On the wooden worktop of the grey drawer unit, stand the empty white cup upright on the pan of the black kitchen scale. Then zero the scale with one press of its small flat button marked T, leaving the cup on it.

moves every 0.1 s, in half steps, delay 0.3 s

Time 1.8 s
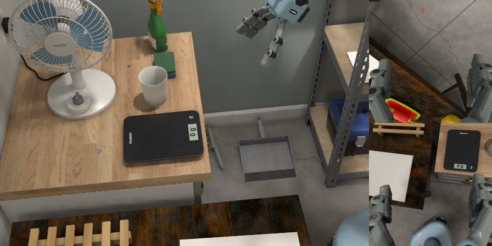C548 R525682467444580478475509596104e563632559 L626732319501600500576500435104e674700376

hold
R496498499
R477500500496504502500
R445500504491510506500
R409506512488518509500
R377518527487526510500
R356536549489534512500
R347564577492540511500e491612496 L502498501e501500498
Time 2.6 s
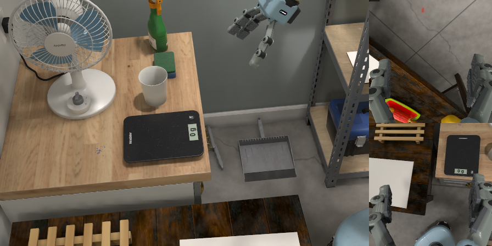C548 R517682468442578477479513597104e561637560 L626732319501600501576500435104e674700376

R351592605498546509500e496624492
R371622628505548506500
R399642644513546502500
R433650645518542499500
R466644635522538497500
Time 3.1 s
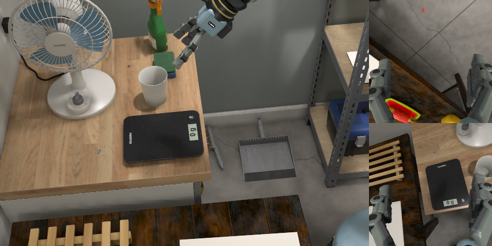C548 R479698486431572494511519597104e559660559 L626732319501600500576500435104e674700376

R492626614521530496500
R505596586516522495500
R508558553512514497500
R506524522
hold
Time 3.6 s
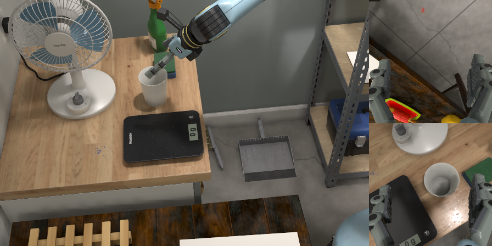C548 R466734519436572526542504591104e564686555 L626732319501600500576500435104e674700376

R502498501
hold
R500502500
R494516498
R487536498
R479558502
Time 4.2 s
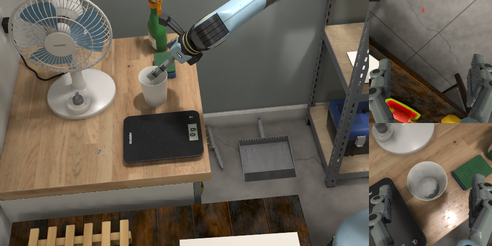C548 R467739524438572532546500589104e565690554 L626732319501600501576500435104e674700376

R472570507
R473570510
R476562512
R482548511
R486534509
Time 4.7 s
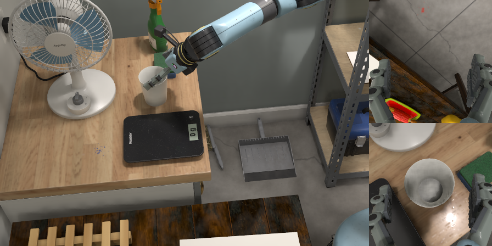C548 R463750524439572532546500589104e567700546 L626732319501600500576500435104e674700376

R492518504
hold
hold
hold
hold
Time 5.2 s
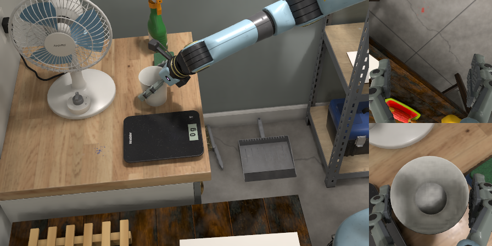C548 R458762527438572532546500589104e566706537 L626732319501600500576500435104e674700376

hold
R500498503
hold
hold
R500498500
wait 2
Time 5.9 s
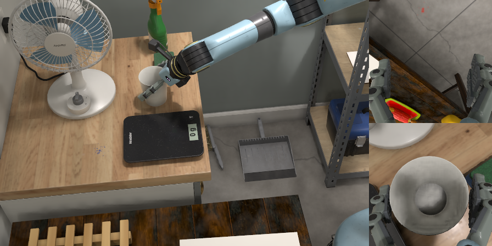C548 R458762527438572532546500589104e566706537 L626732319501600501576500435104e674700376

R502500501500500500479
hold
R500498500
R500498500
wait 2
R500486500
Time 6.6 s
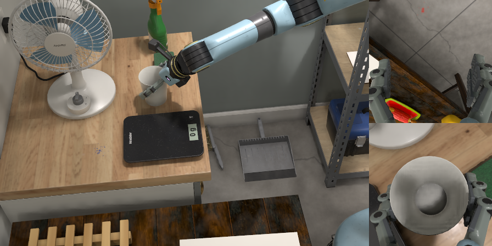C548 R458762527438572532546500589088e566706537 L626732319501600501576500435104e674700376

R500462500
R500444493
R502442484
R501458478
R500478487
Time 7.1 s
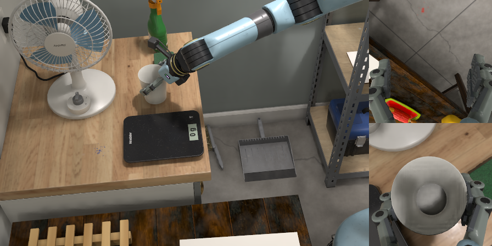C548 R457758527438572532546500589081e566704539 L626732319501600501576500435104e674700376

hold
hold
hold
R502498477500492500500
R503498450500486500500
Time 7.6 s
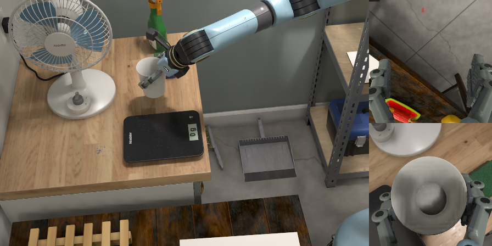C548 R458750523438572532546500589080e565702540 L626732319501600501576500435104e674700376

R504498425500480500500
R503496410500474500500
R505498404500472500500
R505498404500472500500
R504506405500472500500
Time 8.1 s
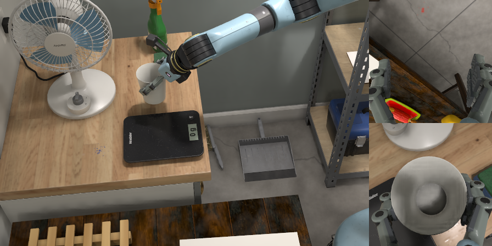C548 R458750514436572526538500593079e565704537 L626732319501600500576500435104e674700376

R504514411499474502500
R504528438497482500500
R504534468
R503530490500498500500
R501522498
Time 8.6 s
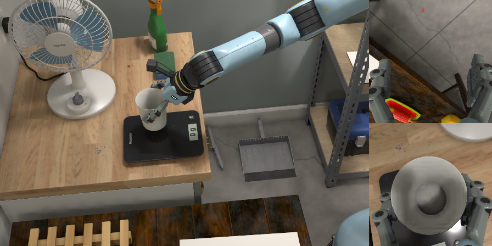C548 R459751489431572510514499599079e566710526 L626732319501600500576500435104e674700376

R500510500
hold
L500500500
hold
R502502501500500500518
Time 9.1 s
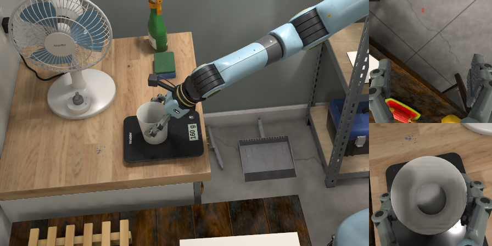C548 R459757485431572507510500599079e568713522 L626732319501600500576500435104e674700376

hold
hold
hold
hold
hold
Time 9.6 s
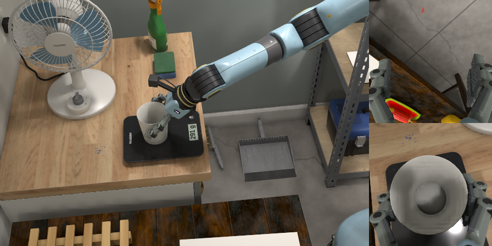C548 R459758485431572507510500599092e568713522 L626732319501600501576500435104e674700376

R528498499
R558496496
R585496496498498499500
R595496504500496497460
R581506528499494494460
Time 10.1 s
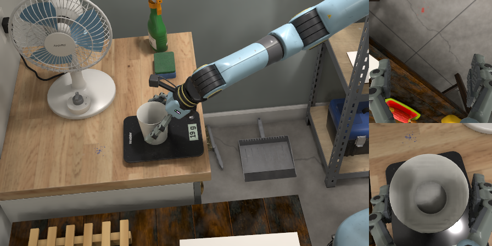C548 R461758485431572507510500599104e569714523 L626732319501600501576500435104e674700376

R558514553499492494460
R532516557499494494460
R516512549499496494460
R507508540501496496460
R506508535500496497460
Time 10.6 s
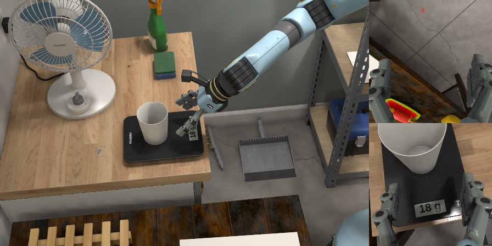C548 R482758489432573504506500600078e576712544 L626732319501600501576500435104e674700376

R504504521500498497465
hold
R502498501500500500500
R502500501
hold
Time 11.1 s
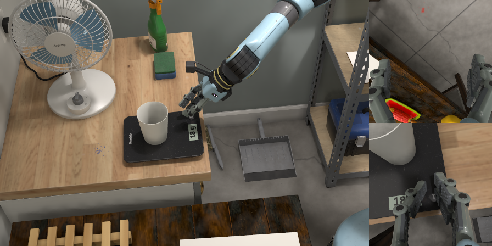C548 R484761499434575502502500600006e576703555 L626732319501600501576500435104e674700376

R500502500
R501510498
R502518497
R504522498
R503522500
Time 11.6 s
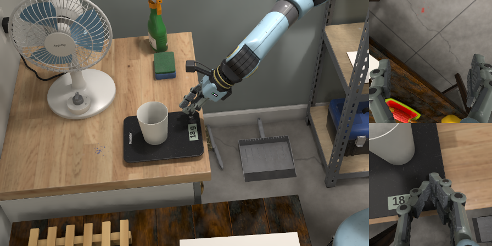C548 R484761499434575502502500600000e576703555 L626732319501600500576500435104e674700376

R500514500
R500506500
hold
hold
R502482501
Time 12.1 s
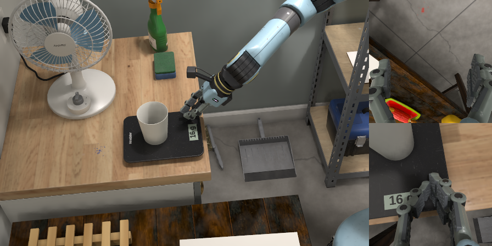C548 R485766499434575502502500600000e578707553 L626732319501600500576500435104e674700376

R509458502500500500540
R527446500500500500540
R550448500500500500540
R563452500500500500540
R566458499498500499540
R556466499498500499540
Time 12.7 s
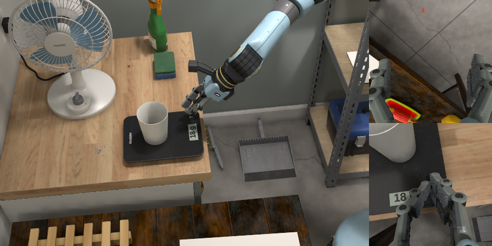C548 R487759499434575502502500600005e576701558 L626732319501600501576500435104e674700376

R544474498501500498540
R527486498501500498540
R510494500500500497530
hold
hold
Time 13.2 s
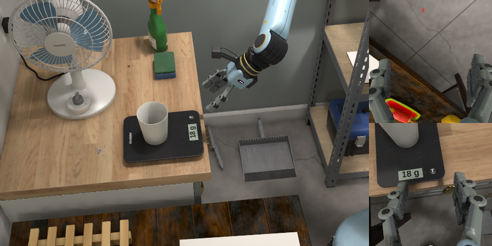C548 R502749498433574501502500600074e568677566 L626732319501600501576500435104e674700376

R503500500
hold
hold
hold
hold
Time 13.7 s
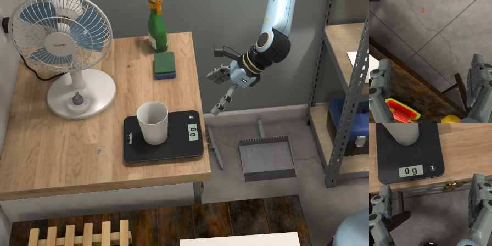C548 R503749498434575501502500600104e566672565 L626732319501600501576500435104e674700376

hold
hold
hold
hold
hold
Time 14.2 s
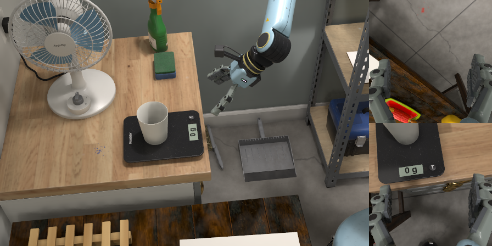C548 R503749498434575501502500600104e566672565 L626732319501600501576500435104e674700376

hold
hold
hold
hold
hold
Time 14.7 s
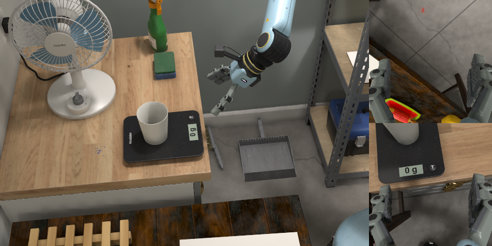C548 R503749498434575501502500600104e566672565 L626732319501600501576500435104e674700376

done
